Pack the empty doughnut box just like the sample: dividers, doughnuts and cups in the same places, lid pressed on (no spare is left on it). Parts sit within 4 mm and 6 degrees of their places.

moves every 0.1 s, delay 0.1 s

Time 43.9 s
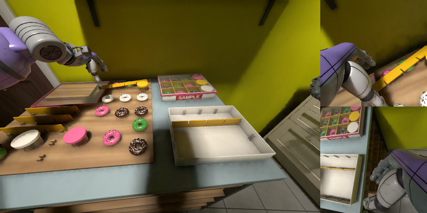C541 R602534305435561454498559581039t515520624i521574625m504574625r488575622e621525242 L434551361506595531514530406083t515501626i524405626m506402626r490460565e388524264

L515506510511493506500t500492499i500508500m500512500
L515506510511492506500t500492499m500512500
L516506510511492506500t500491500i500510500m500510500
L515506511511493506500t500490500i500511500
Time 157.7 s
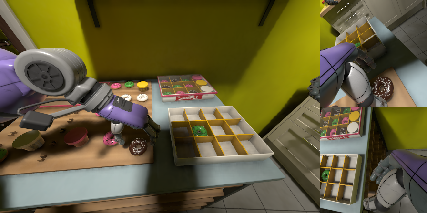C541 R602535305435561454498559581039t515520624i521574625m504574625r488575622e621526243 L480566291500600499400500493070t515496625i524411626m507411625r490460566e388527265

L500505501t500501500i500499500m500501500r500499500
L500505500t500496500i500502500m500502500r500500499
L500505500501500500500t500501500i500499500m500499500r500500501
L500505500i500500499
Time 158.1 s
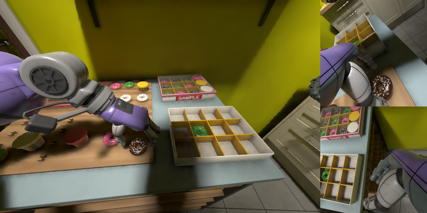C541 R602535305435561454498559581039t515520624i521574625m504574625r488575622e621526243 L480568291499600499400499492066t515493625i523412626m507413625r490459565e388528265

L500505500i500499500m500498500r500500501
L499505499
L499505499
L500505500
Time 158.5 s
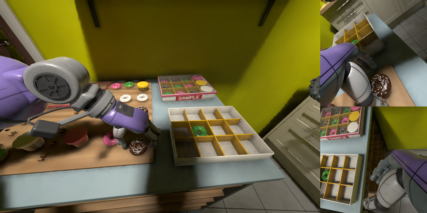C541 R601535305435561454498559581039t515520624i521574625m504574625r488575622e621526243 L480570291499600500400499492068t515494625i524411626m507411625r490459566e388529265

L500506501
L500506501
L500504500
L500503500
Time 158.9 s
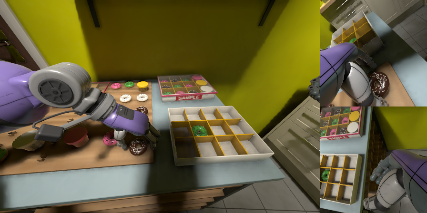C541 R602535305435561454498559581039t515520624i521574625m504574625r488575622e621526243 L480573291499600500400499492068t515494625i524411626m507411625r490459566e388530265

hold
hold
hold
Lt500497500i500505500m500506500
Lt500491500i500510500m500511500
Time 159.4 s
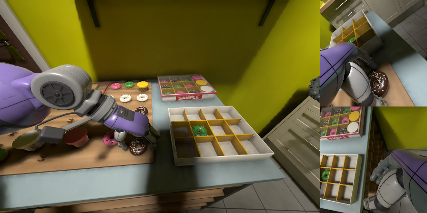C541 R602535305435561454498559581039t515520624i521574625m504574625r488575622e621526243 L480573291499600500400499492067t515494625i524412626m507413625r490459566e388530265

Lt500490500i500511500
Lt500498500i500504500
Lm500501500
Lt500497499i500501499m500502499r500500499
Lt500495499m500503499r500500497
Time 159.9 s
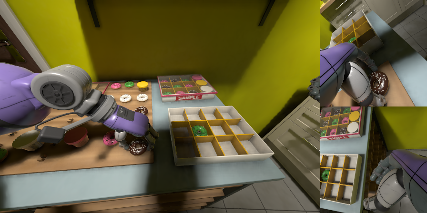C541 R602535305435561454498559581039t515520624i521574625m504574625r488575622e621526243 L480573291499600500400499492052t515488625i524421625m507421625r490459566e388530265

Lt500494499i500503499m500504499
Lm500505500r500500497
Li500503501r500500497
hold
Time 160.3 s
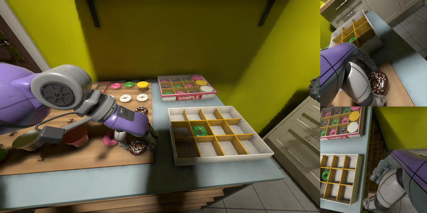C541 R602535305435561454498559581039t515520624i521574625m504574625r488575622e621526243 L480573291499600500400499492050t515487624i524422625m507422626r490459562e388530265

L500499500t500494500r500499498
L500496500
L500491500
L501486500
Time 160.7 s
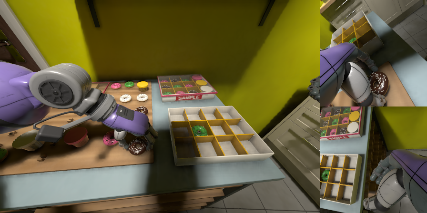C541 R602535305435561454498559581039t515520624i521574625m504574625r488575622e621526243 L480571291499600500400499492050t515487624i524423626m507422626r490458560e388530265

L504482500
L511480500
L519483499e514487515
L527491499
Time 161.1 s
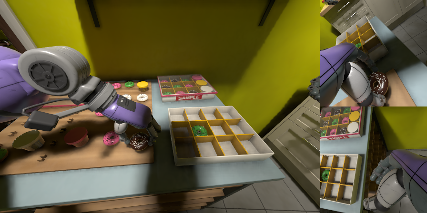C541 R602535305435561454498559581039t515520624i521574625m504574625r488575622e621526243 L484564291499600500400499492050t515487624i524423626m507422626r490458560e391526269

L530498500
L531500500
L531499500e524494520
L532499499
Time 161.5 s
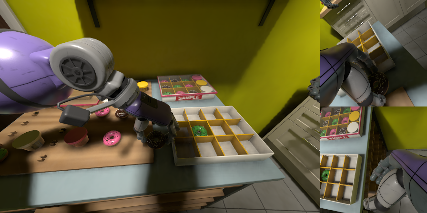C541 R601535305435561454498559581039t515520624i521574625m504574625r488575622e621526242 L498563291499600500400499492050t515487624i524423626m507422626r490458560e402523278

L531499499
L530499499
L531499499e528493515
L531498499500500499500
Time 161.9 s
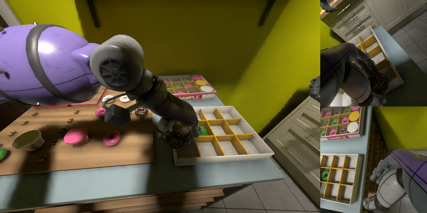C541 R601535305435561454498559581039t515520624i521574625m504574625r488575622e621526243 L511563291499600500400499492050t515487624i524423626m507422626r490458560e413521285

L531497499
L531498500
L531499500
L531500500e530494508
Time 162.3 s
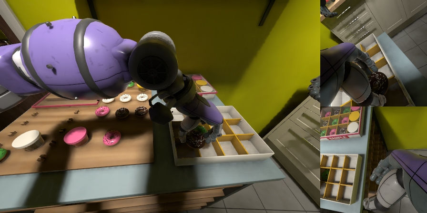C541 R602535305435561454498559581039t515520624i521574625m504574625r488575622e621526243 L524562290499600499400499492050t515487624i524423626m507422626r490458560e426519290

L531499500
L529499500
L530501500
L530501501
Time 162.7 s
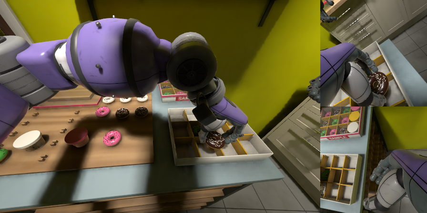C541 R601536305435561454498559581039t515520624i521574625m504574625r488575622e621526242 L537562291500600499400499492050t515487624i524423626m507422626r490458560e439518293

L527503500
L521506500
L515508500
L510506500e509499500
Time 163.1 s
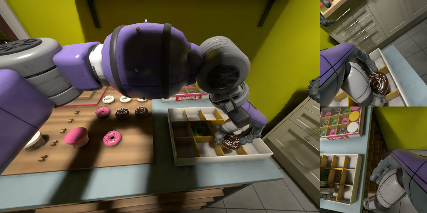C541 R601536305435561454498559581039t515520624i521574625m504574625r488575622e621526242 L547564291500600500400499492050t515487624i524423626m507422626r490458560e448519294

L505503499
hold
hold
hold
hold
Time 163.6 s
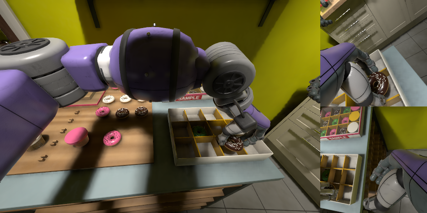C541 R601536305435561454498559581039t515520624i521574625m504574625r488575622e621526242 L548565291500600500400500492050t515487624i524423626m507422626r490458560e449519294

L500501500
L500503499
L500504499500501500500
L500503499
L500503500
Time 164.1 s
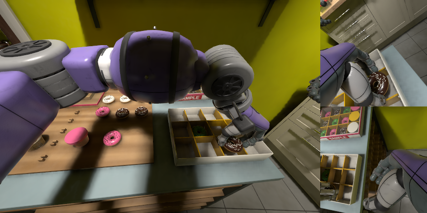C541 R601536305435561454498559581039t515520624i521574625m504574625r488575622e621526242 L548567290500600500400500493050t515487624i524423626m507422626r490458560e449520294

L500503500
L500502500
hold
hold
Lt500497500i500501500m500502500
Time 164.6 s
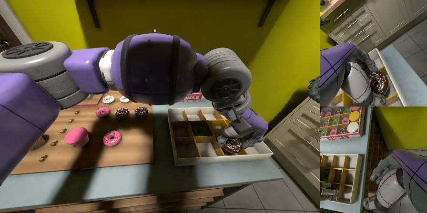C541 R601536305435561454498559581039t515520624i521574625m504574625r488575622e621526242 L548567290500600500400500493050t515487624i524423626m507422626r490458560e449520294

Lt499500500i500501500m500501500
Lt500501500i500499500m500499500
Lt500502500i500498500m500498500
Lt500502500i500497500m500497500
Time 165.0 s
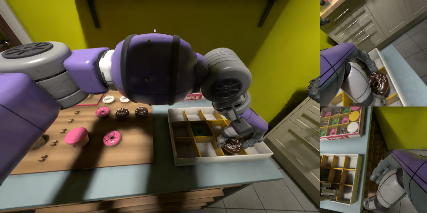C541 R601536305435561454498559581039t515520624i521574625m504574625r488575622e621526242 L548567290500600500400500493053t515489624i524422626m507421626r490458560e449520294

Lt500503500i500496500m500497500
Lt500506500i500491500m500492500r500501503
Lt500504500r500501504
Lr500501504
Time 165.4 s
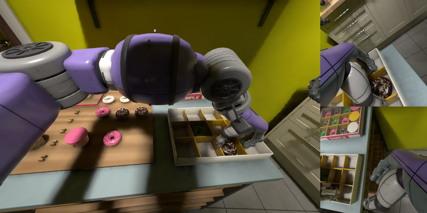C541 R601536305435561454498559581039t515520624i521574625m504574625r488575622e621526242 L548567290500600500400500493065t515494625i524414626m507414626r490459562e449520294

Lm500499499r500500503
Lr500500502
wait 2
L501498500t501498500i500499500m500501500
L502496500t501495500i500501500m499503500r500500499
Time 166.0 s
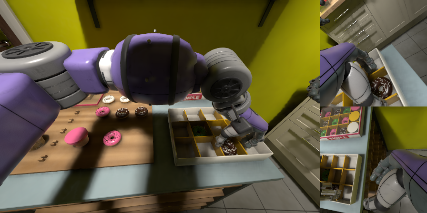C541 R601536305435561454498559581039t515520624i521574625m504574625r488575622e621526242 L548567290500600500400500493067t515494624i524412626m507413625r490460565e449520294

L506497501t500497500i500503499r500500501
L510499501t500496500m500504500r500500501
L513500502i500504500
L513500503500501500500t500497500i500501500r500500499
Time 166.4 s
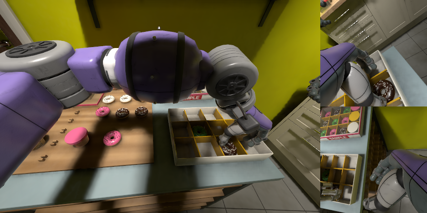C541 R601536305435561454498559581039t515520624i521574625m504574625r488575622e621526242 L551566291500600500400500493059t515490624i524415625m506417625r490460566e453520294

L512502503t500494500i500503500m500503500r500500497
L510505502t500501500i500501500m499500500r500501500
L506506501t500496500i500503500m500503500r500500501
L502506501t500501500m500501500
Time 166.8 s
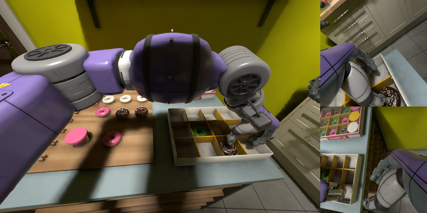C541 R601536305435561454498559581039t515520624i521574625m504574625r488575622e621526242 L556568292500600499400500494054t515487625i524418625m506419625r490460565e457521294

L500504501
hold
hold
hold
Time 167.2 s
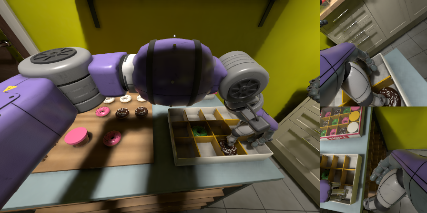C541 R601536305435561454498559581039t515520624i521574625m504574625r488575622e621526242 L556569292500600500400500494052t515487624i524420625m506420625r490460566e457522294

L500501500
L500502500
L500503500
L500504500
L500505499500501500500
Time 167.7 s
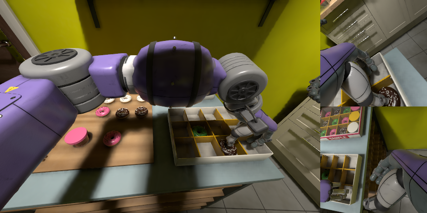C541 R601536305435561454498559581039t515520624i521574625m504574625r488575622e621526242 L556570292500600500400500494052t515487624i524420625m506420625r490460566e457523294

L500505499
L500505500
L500505500
L500505500
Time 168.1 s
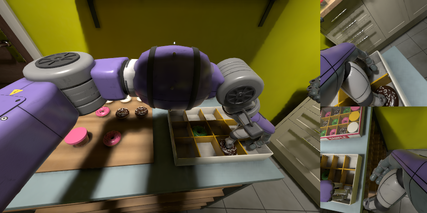C541 R601536305435561454498559581039t515520624i521574625m504574625r488575622e621526242 L556572292500600500400500495052t515487624i524420625m506420625r490460566e457524294

L500504500
hold
L500501500
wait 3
L500500499
L501500498
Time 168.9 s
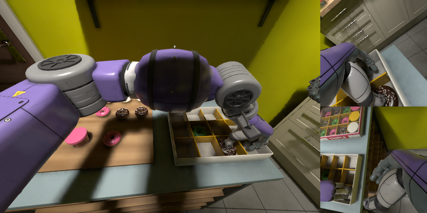C541 R601536305435561454498559581039t515520624i521574625m504574625r488575622e621526242 L556573292500600500400500494052t515487624i524420625m506420625r490460566e457525294

hold
hold
hold
L500496499
L500491499e500492500
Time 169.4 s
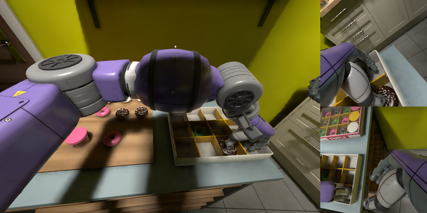C541 R601536305435561454498559581039t515520624i521574625m504574625r488575622e621526242 L556573291500600500400500495052t515487624i524420625m506420625r490460566e458524294

L500483500
L499476501m500499500
L494476504500496500500
L487482507500492500500t500501500i500499500m500499500
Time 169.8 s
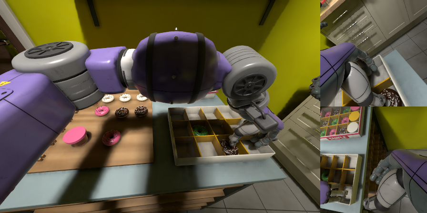C541 R602534305435561454498559581039t515520624i521574625m504574625r488575622e621526243 L556564291500600500400500494053t515487624i524420625m506419625r490460566e457518293

L480489510500488500500
L476497511500486500500m500499500e477486498
L475499512500484500500t500501500i500499500
L475498513500484500500t500502500i500499500m500499500
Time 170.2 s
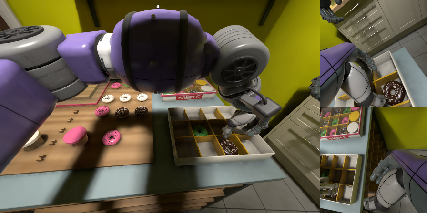C541 R601535305435561454498559581039t515520624i521574625m504574625r488575622e621526242 L547561295500600500403500476054t515488624i524419625m506419625r490460566e447513293

L474499514500484501500i500499500m500499500
L475500513500485500500i500498500m500498500
L475500513500485500500
L475499512500485500500t500501500
